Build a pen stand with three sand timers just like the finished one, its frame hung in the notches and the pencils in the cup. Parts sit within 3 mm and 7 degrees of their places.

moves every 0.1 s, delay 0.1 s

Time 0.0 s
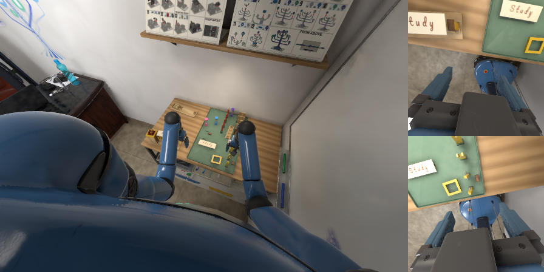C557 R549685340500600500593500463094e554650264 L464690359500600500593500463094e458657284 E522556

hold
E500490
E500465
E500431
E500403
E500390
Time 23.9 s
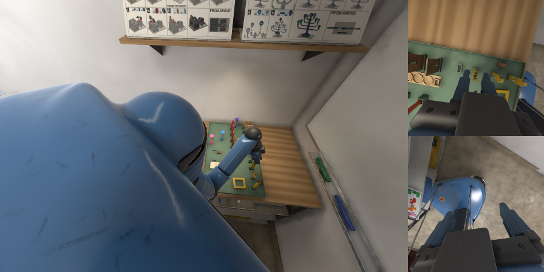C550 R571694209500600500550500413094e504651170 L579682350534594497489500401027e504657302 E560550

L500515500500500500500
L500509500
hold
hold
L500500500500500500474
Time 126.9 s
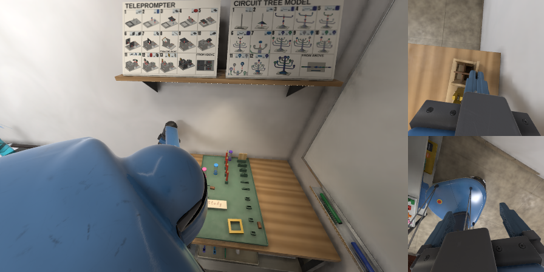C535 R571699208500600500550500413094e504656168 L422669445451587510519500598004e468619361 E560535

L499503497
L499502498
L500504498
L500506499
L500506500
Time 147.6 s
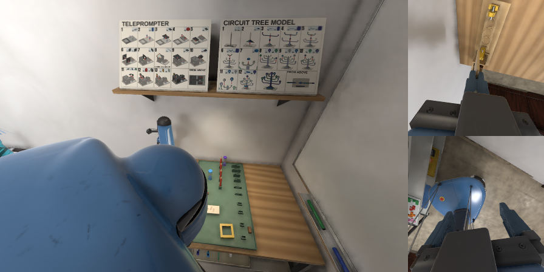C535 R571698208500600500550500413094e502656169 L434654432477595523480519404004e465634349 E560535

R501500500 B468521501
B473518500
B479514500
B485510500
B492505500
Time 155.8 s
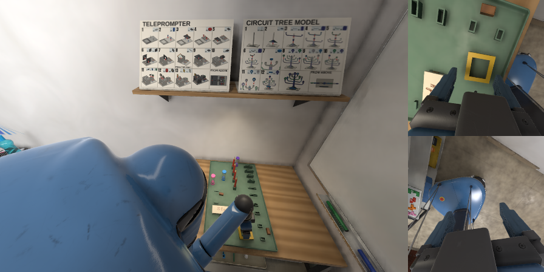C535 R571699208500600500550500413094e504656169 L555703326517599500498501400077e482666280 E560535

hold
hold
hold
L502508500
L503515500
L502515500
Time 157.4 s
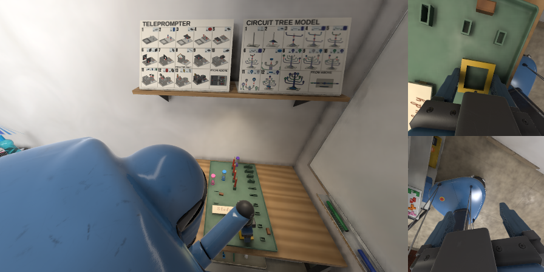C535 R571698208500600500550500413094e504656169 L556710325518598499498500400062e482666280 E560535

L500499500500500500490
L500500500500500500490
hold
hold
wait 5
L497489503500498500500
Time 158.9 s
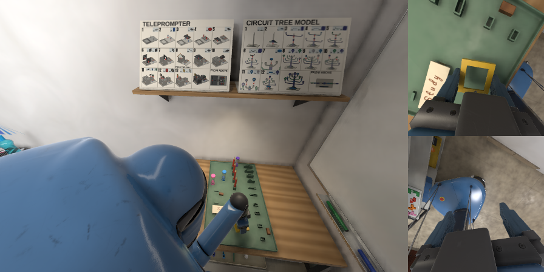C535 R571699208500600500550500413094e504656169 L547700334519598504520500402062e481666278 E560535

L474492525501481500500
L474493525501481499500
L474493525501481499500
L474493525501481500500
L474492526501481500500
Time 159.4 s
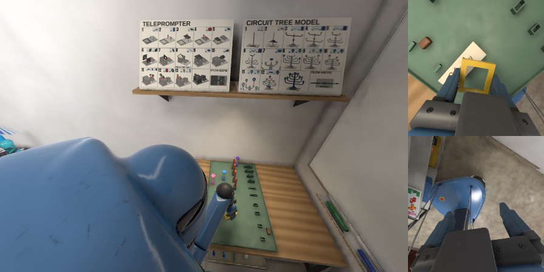C535 R571698208500600500550500413094e504656169 L532696349517598512556501417062e482666277 E560535

L473492526501482500500
L473492525501482500500
L474492525502481500500
L474492525502481499500
L473492525501482499500
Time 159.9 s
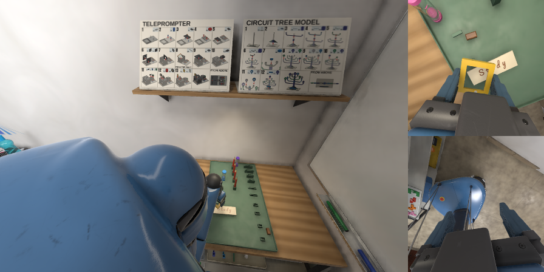C535 R571699208500600500550500413094e504656169 L519692362513597519579501439062e485666281 E560535

L473492525501482500500
L474492525501481500500
L473492525501481500500
L473492525501481499500
L473492525501481499500
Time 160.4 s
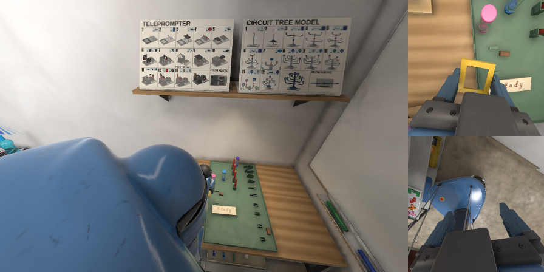C535 R571699208500600500550500413094e504656169 L504688376507597524596500471062e487666290 E560535

L473492524502482500500
L473492524502482500500
L473492525501481499500
L473492525501481499500
L473492524501482499500
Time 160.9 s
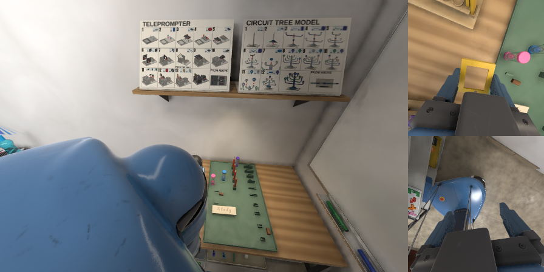C535 R571698208500600500550500413094e504656169 L487683391499596527600498509062e487664302 E560535

L473492524500482499500
L473492524500481499500
L473492523500481499500
L474492523500482499500
L474492523500482499500
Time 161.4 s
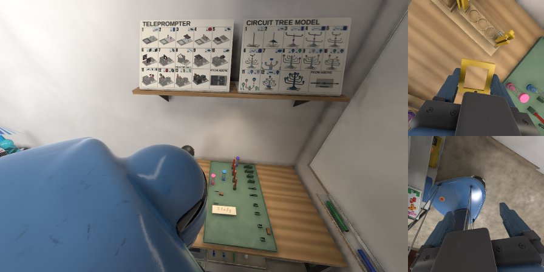C535 R571698208500600500550500413094e504656169 L474679402493596526591496540062e484659317 E560535

L473492523500482499500
L473491523499482499500
L473491523498481499500
L474492523498481499500
L474493523498482499500
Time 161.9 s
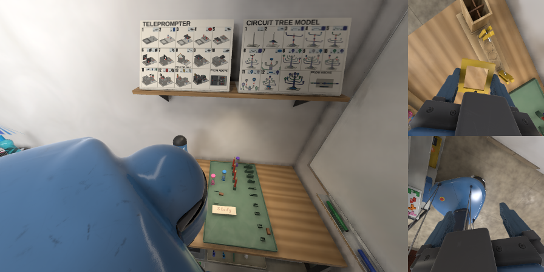C535 R571698208500600500550500413094e504656169 L459675415487597519571496570062e478651332 E560535

L474494523499482499500
L474496522499482499500
L474497522499482499500
L474498522498482499500
L476500522498483499500
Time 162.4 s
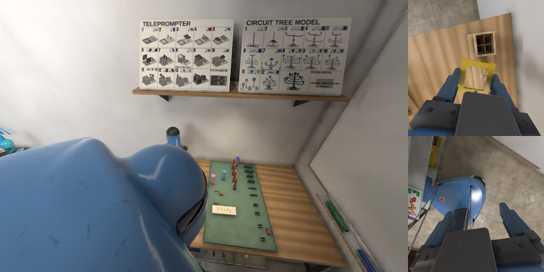C535 R571699208500600500550500413094e504656169 L445673428484598510543498590062e471638347 E560535

L478502520499484500500
L481511516500487500500
L486519512500490500500
L491522508500493500500
L495520505500496500500
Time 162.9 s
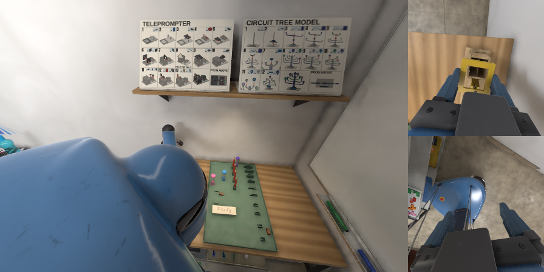C535 R571698208500600500550500413094e504656169 L435682436483598504520500598062e467625356 E560535

L498512502
hold
hold
L500502501
L499504501
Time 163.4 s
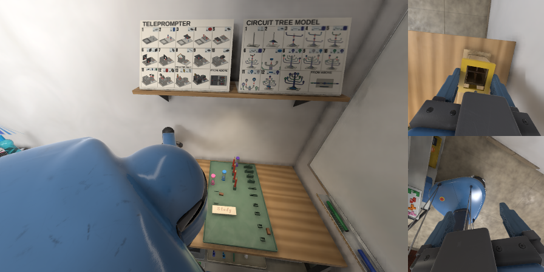C535 R571699208500600500550500413094e504656169 L435684437483598504520500598062e466624357 E560535

L499503502
L499503501
L499504500
L500506499501501499500
L500506500
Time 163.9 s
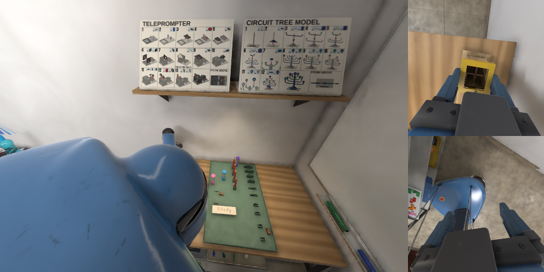C535 R571698208500600500550500413094e504656169 L435687437483598504520499598062e466623358 E560535

L500506500500500500500
L500504500
hold
hold
L500500500500500500514
L500500500500500500509
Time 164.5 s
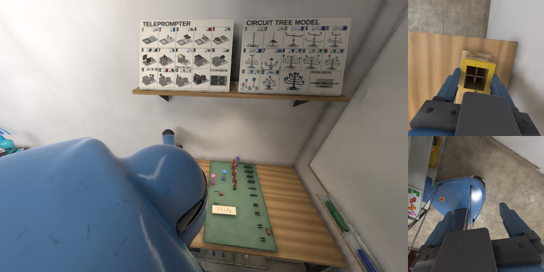C535 R571699208500600500550500413094e504656169 L435688437483598504520499598062e466623358 E560535

hold
hold
L500500500
hold
L500494500
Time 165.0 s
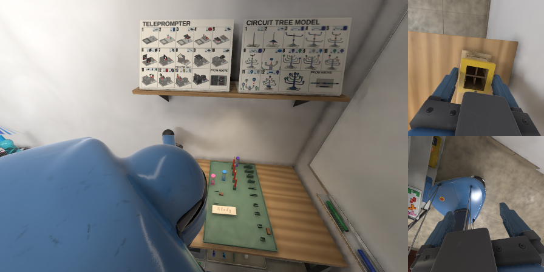C535 R571698208500600500550500413094e504656169 L435688437483598504520499598071e466623358 E560535

L500484500
L506477497500502500500
L515473492501507500500
L523475486501511500470
L529481482501514501500
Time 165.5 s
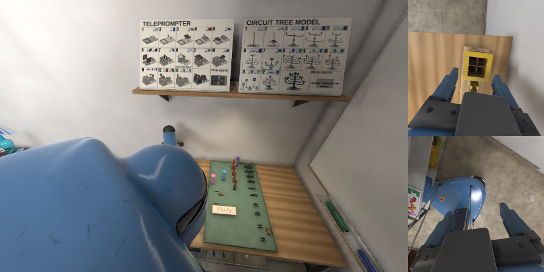C535 R571698208500600500550500413094e504656169 L440677434483598507529498596071e469631353 E560535

L534489480502516501500
L536497479502517501500
L538501478501518501500
L539502478501519501500
L539502477502519501500
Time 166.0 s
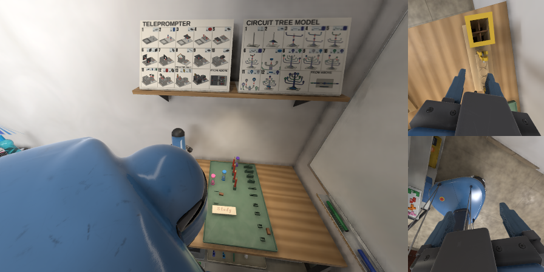C535 R571698208500600500550500413094e504656169 L460674422485597517559495581041e479646339 E560535

L540503477502519501500
L540504477502519501500
L540506477502519501500
L540508477501519501500
L540509477500518501500
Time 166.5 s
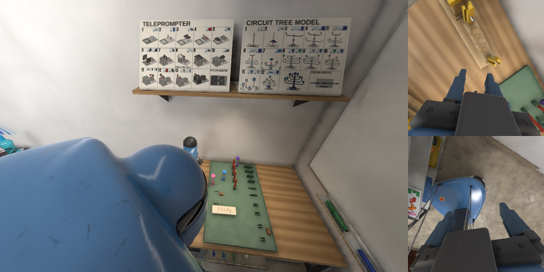C535 R571698208500600500550500413094e504656169 L482677410490596525584494554041e487656324 E560535

L539508477500518501500
L539508477500519501500
L540508477499519500500
L540508476498518500500
L537509477497517501500
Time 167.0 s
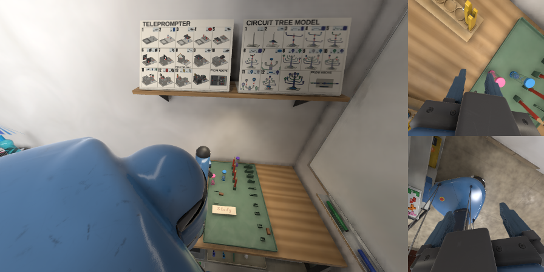C535 R571698208500600500550500413094e504656169 L504681397498596527597496522041e491661311 E560535

L534511479497516501500
L533517479497516501500
L534525478496517501500
L535531478496517501500
L533534479496515501500
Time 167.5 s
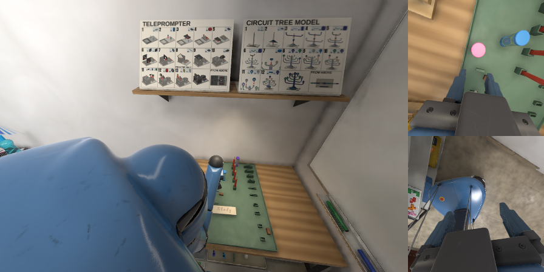C535 R571698208500600500550500413094e504656169 L523693385502598520600500491041e494663303 E560535

L525531484497512501500
L516525490498508500500
L508516495
L502506498500501500500
hold
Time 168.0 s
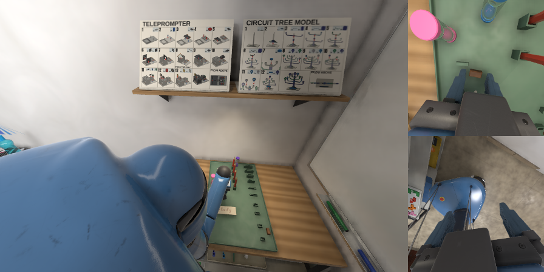C535 R571698208500600500550500413094e504656169 L531704379504599517597500478041e494664300 E560535

hold
L500500500
L500504500500501499500
L500510500
L500513500500501500500
L500512500
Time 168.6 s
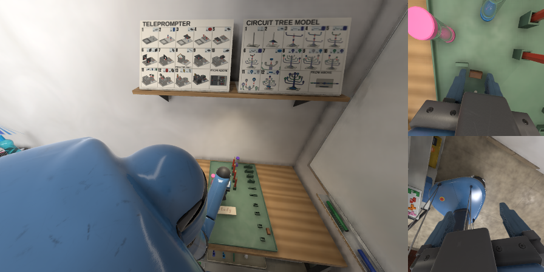C535 R571698208500600500550500413094e504656169 L531707380504599517597500477041e494664299 E560535

L500509500
hold
hold
hold
L500502500500500500460
hold
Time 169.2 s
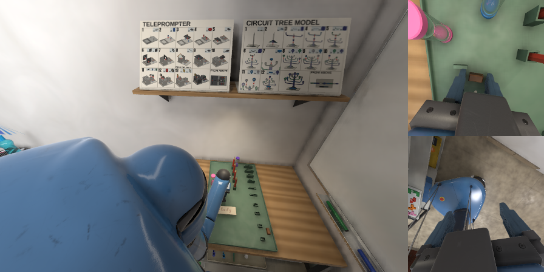C535 R571699208500600500550500413094e504656169 L531710380504598517597500476041e494664299 E560535

hold
hold
hold
hold
hold
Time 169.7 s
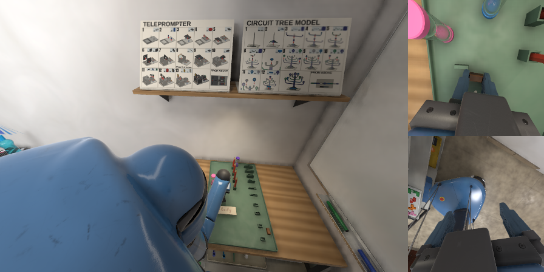C535 R571699208500600500550500413094e504656169 L530710380504598517597501476028e494664299 E560535

hold
L502495500
L500487501500500499500
L492474506501496499500
L484463511502491499500
L477459516503487499500
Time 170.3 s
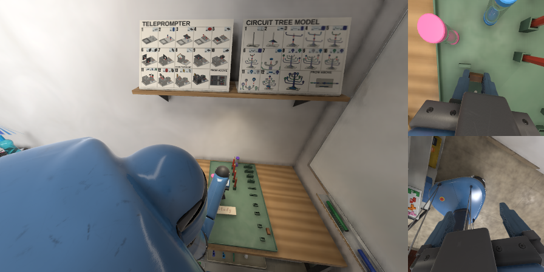C535 R571698208500600500550500413094e504656169 L527699382504598519598499483028e494664300 E560535

L473460519504485498500
L471463521504484498500
L471468520504484499500
L472479519503485500500
L472489519502485500500
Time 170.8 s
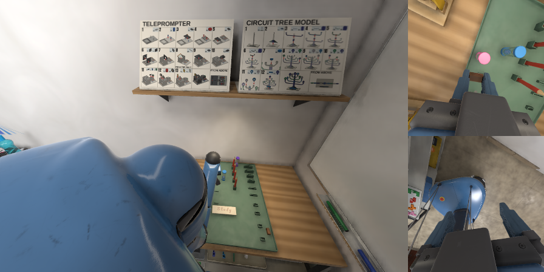C535 R571698208500600500550500413094e504656169 L512681393500596527599496512028e493662309 E560535

L470494520501484499500
L468495521500482499500
L466495522500482499500
L466495522500482499500
L467495521500482499500
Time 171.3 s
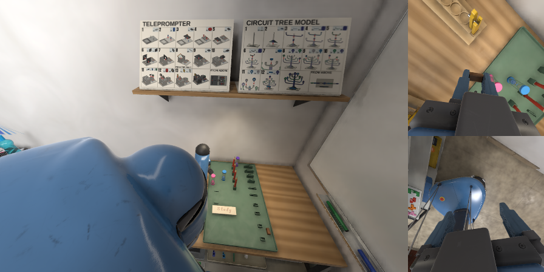C535 R571698208500600500550500413094e504656169 L494679404494596526590494543028e490659319 E560535

L467495521500482500500
L466495521499482500500
L466495521498482499500
L467495521498482499500
L468495520498482499500
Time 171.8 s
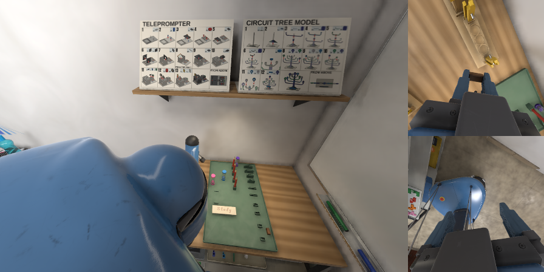C535 R571698208500600500550500413094e504656169 L476676416487597520570495571028e485652332 E560535

L467494520498482499500
L467494520498482500500
L468495520498482500500
L468495520498482499500
L468498520498483499500
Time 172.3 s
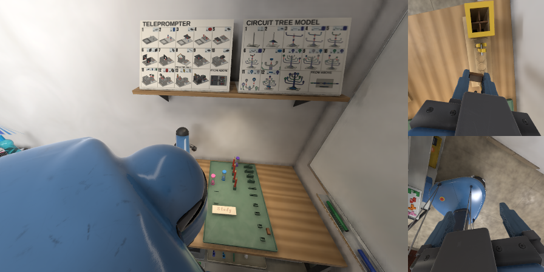C535 R571699208500600500550500413094e504656169 L458674427484598510541498591028e477640346 E560535

L470503519498484500500
L476510515499487500500
L483516511500490500500
L492520506
L498519502
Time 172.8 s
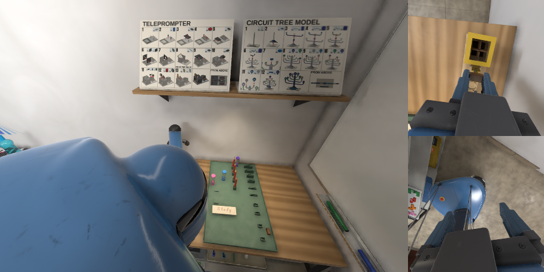C535 R571698208500600500550500413094e504656169 L447680435483598503520500598028e472629355 E560535

L500512499
L500503499500500500500
hold
hold
L502501500
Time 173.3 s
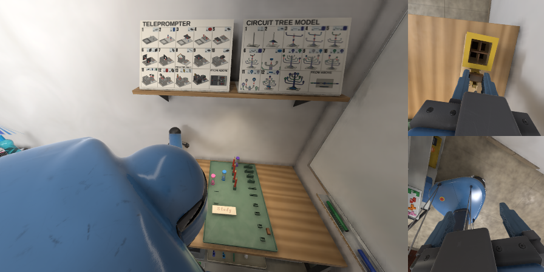C535 R571698208500600500550500413094e504656169 L446683435483598504520500598028e472630354 E560535

L503502500
L503503499
L502502499
L501504500
L501506500
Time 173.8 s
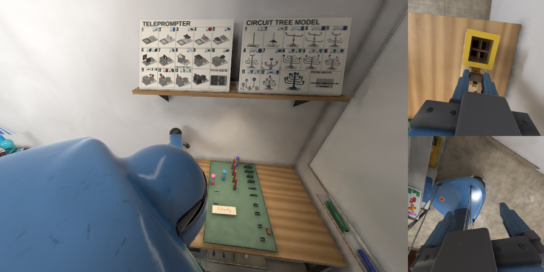C535 R571698208500600500550500413094e504656169 L447685434483598503520500598028e472630354 E560535

L501506500
L501505500
L500503500
hold
hold
L500501500500500500514
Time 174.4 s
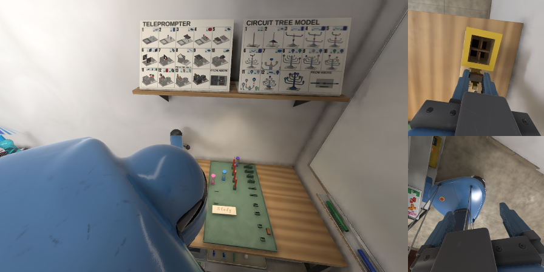C535 R571699208500600500550500413094e504656169 L448687435483598504520500598028e473631354 E560535

L500501500500500500509
hold
hold
hold
L500499500
L500493500
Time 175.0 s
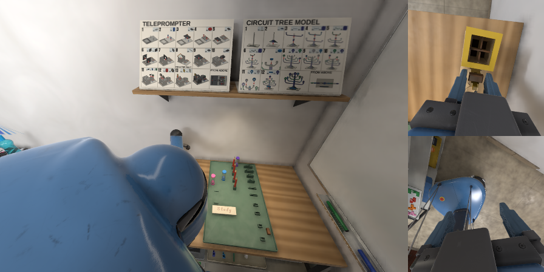C535 R571698208500600500550500413094e504656169 L448687434483598503520500598037e473631354 E560535

L500484500
L502477498
L506475495501499500500
L514480490502499500504
L524488482503499500500
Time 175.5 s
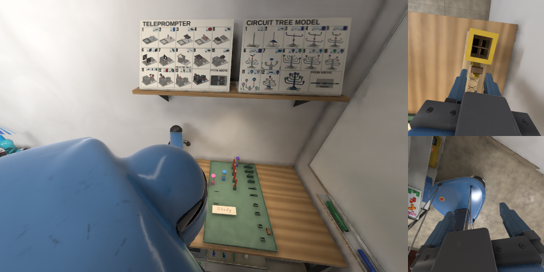C535 R571698208500600500550500413094e504656169 L451676432483598505519498598037e474634352 E560535

L533497475504499500500
L539504471505499500500
L541507469506499499500
L542508469506499498500
L542509469506499497500
